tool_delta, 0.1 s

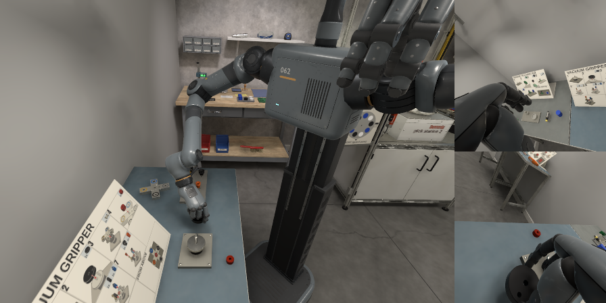R -84 644 588, 0 100 0, 62 0 -78, 35, tips 16 10 123, 26 78 125, 6 44 65, -13 41 57. L 178 41 263, 0 100 0, 74 0 67, 96, tips 17 13 122, 29 -106 123, 6 -107 125, -18 -107 121. Base. Camera 700, 2 51 86, 100 -4 0

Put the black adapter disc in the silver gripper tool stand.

R473536465500499521485t503516498i499484498m500501499r500500500 L499500500 B500500500
